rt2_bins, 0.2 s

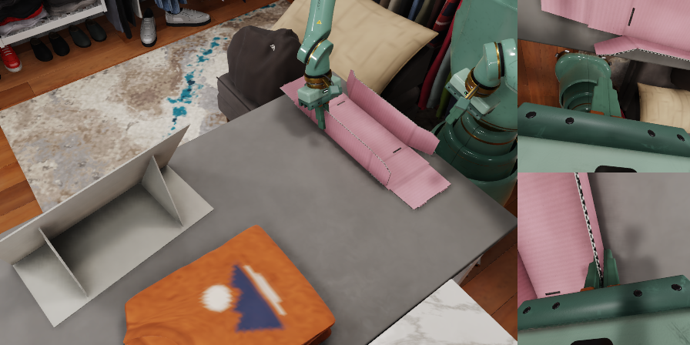R 563 -183 25, 0 31 -95, 100 0 0, 2. L 354 49 113, 0 -21 -98, 0 -98 21, 0. Base. Camera 1216 447 925, -36 -51 -78, -82 57 0

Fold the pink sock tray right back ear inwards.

0 128 128 128 128 128 128 255 128 124 122 127 128 128 254 128 128 128
